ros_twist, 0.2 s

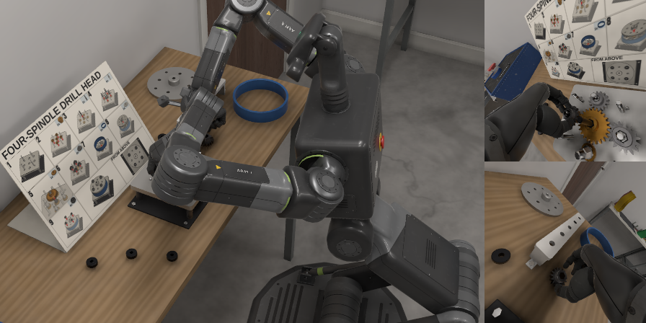R 421 -139 29, 0 0 -100, -1 -100 0, 23, tips 15 20 124, 15 73 125, 6 43 74, -10 40 66, -21 39 60. L 450 114 111, 0 1 -100, -83 -56 0, 18, tips 14 -29 124, 23 -63 125, 6 -62 125, -10 -43 56, -22 -42 51. Camera -45 1357 1391, 17 -71 -68, -97 -23 0

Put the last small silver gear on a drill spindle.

right_twist: {linear: {x: 0.000, y: 0.000, z: 0.000}, angular: {x: 0.00, y: 0.00, z: 0.00}}
right_gripper: {position: 0.023}
right_thumb: {thumb_x: 0.000, thumb_y: 0.000, thumb_z: 0.000}
right_index: {index_x: 0.000, index_y: 0.000, index_z: 0.000}
right_middle: {middle_x: 0.000, middle_y: 0.000, middle_z: 0.000}
right_ring: {ring_x: 0.000, ring_y: 0.000, ring_z: 0.000}
right_little: {little_x: 0.000, little_y: 0.000, little_z: 0.000}
left_twist: {linear: {x: 0.002, y: 0.004, z: -0.019}, angular: {x: 0.00, y: 0.00, z: 0.00}}
left_gripper: {position: 0.003}
left_thumb: {thumb_x: 0.000, thumb_y: 0.000, thumb_z: 0.000}
left_index: {index_x: 0.000, index_y: 0.000, index_z: 0.000}
left_middle: {middle_x: 0.002, middle_y: -0.005, middle_z: 0.004}
left_ring: {ring_x: 0.000, ring_y: 0.000, ring_z: 0.000}
left_little: {little_x: 0.000, little_y: 0.000, little_z: 0.000}
